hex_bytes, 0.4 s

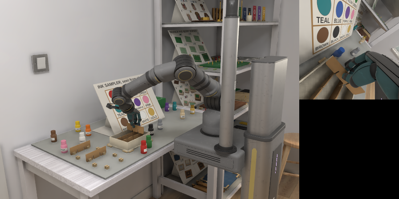R -84 473 1316, 3 100 7, 57 -7 82, 0, tips 15 37 102, 19 47 103, 4 46 102. Base. Camera 559, -1 25 97, 100 2 0

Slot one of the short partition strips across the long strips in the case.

7FD7FD87F8107EE7E6FFF800800800800800800800800800800800800
